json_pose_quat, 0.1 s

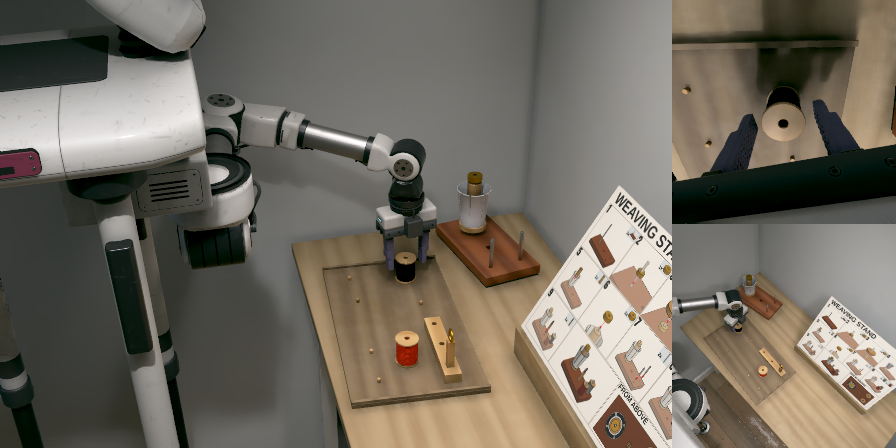R 619 236 896, 0 0 -100, 99 13 0, 60. Base. Camera 208 -1185 1857, 16 85 -51, 98 -21 -4
{"arm": {"position": [0.619, 0.236, 0.896], "rotation": [0.001, -0.659, -0.752, -0.001], "gripper": 0.060}, "base": [0.000, 0.000, 0.000]}

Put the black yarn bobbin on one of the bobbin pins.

{"arm": {"position": [0.618, 0.237, 0.893]}}
